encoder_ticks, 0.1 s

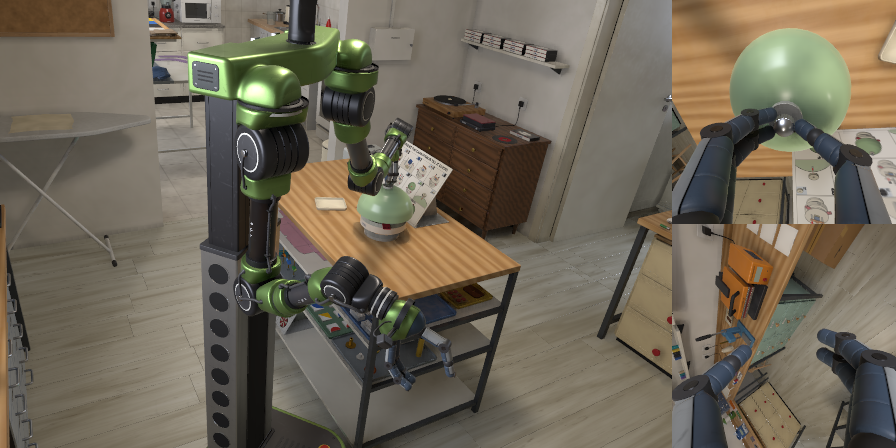R joints 27 -10 140 26 -55 154, 503 -363 384, 61 -12 -78, -79 0 -62, 72, tips 0 -45 145, 12 44 147, -12 44 147. L joints 88 30 80 -21 -82 -143, 71 818 246, 5 -6 -100, -60 79 -8, 19, tips 0 20 145, 12 -16 146, -12 -17 146. Torso joints 777. Base. Camera 578 -1159 1093, -30 83 -47, 92 38 9
2355,1931,3643,2345,1420,3801,72,0,-45,145,12,44,147,-12,44,147,3047,2389,2961,1804,1115,422,19,0,20,145,12,-16,146,-12,-17,146,777,0,0,2048

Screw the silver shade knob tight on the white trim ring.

2355,1931,3643,2344,1420,3801,72,0,-45,145,12,44,147,-12,44,147,3026,2444,2868,1647,944,809,22,0,21,144,12,-18,146,-12,-18,147,777,0,0,2048
